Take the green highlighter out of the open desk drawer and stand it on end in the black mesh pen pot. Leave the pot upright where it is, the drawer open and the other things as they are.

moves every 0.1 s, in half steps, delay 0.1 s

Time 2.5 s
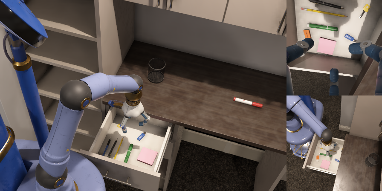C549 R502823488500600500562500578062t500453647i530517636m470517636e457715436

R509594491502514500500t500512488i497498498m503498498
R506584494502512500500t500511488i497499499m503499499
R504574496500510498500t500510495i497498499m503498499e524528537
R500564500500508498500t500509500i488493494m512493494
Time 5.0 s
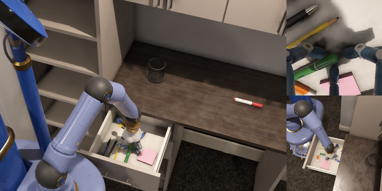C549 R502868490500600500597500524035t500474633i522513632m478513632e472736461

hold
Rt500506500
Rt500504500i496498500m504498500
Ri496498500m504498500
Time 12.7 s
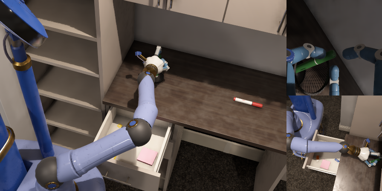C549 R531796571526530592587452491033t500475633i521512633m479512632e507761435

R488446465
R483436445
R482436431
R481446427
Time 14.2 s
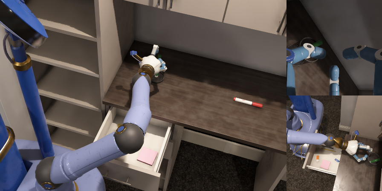C549 R526777551526530592587452491033t500475633i521513633m479512632e499741415

hold
hold
hold
hold
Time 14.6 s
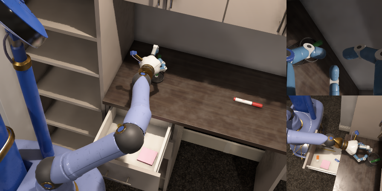C549 R526777551526530592587452491033t500475633i521513633m479512632e499741415

hold
hold
hold
hold
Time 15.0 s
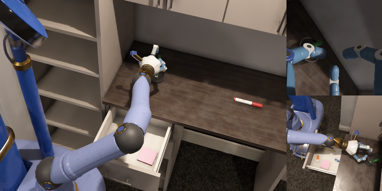C549 R526777551526530592587452491033t500475633i521513633m479512632e499741415

done
